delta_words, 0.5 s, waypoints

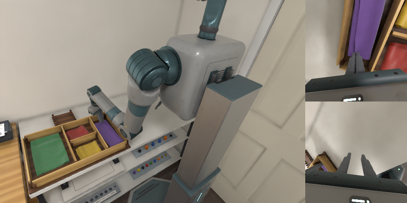R 96 727 1021, -37 93 8, 90 38 -21, 40. L -266 820 907, 9 99 13, -51 16 -85, 3. Base. Camera 855, 7 56 83, 99 -12 0

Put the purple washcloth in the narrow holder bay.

R up 1 L right 1 up 4 away 1 tipaway 0 close 3 B500500500
